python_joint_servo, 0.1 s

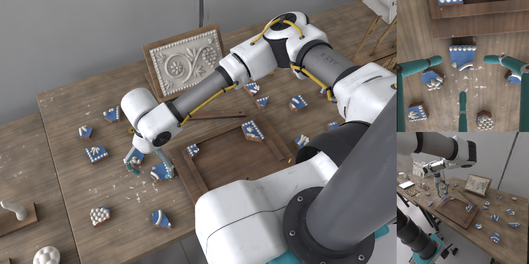R joints 72 11 -111 104 66 -72 -49, 421 99 68, 0 0 -100, -86 52 0, 90, tips 0 -51 200, 45 26 199, -45 26 200. Torso joints 538. Base. Camera -75 159 997, 50 -21 -84, -38 -93 0
arm.servo_j([1.265, 0.193, -1.931, 1.818, 1.158, -1.260, -0.854])
arm.gripper.move(0.090)
arm.move_thumb(0.000, -0.051, 0.200)
arm.move_index(0.045, 0.026, 0.199)
arm.move_middle(-0.045, 0.026, 0.200)
torso.move(0.538)
base.move(0.000, 0.000, 0.000)

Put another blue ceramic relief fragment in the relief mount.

arm.servo_j([1.255, 0.189, -1.937, 1.802, 1.150, -1.251, -0.861])
arm.gripper.move(0.087)
arm.move_thumb(0.000, -0.049, 0.200)
arm.move_index(0.041, 0.024, 0.199)
arm.move_middle(-0.041, 0.024, 0.200)
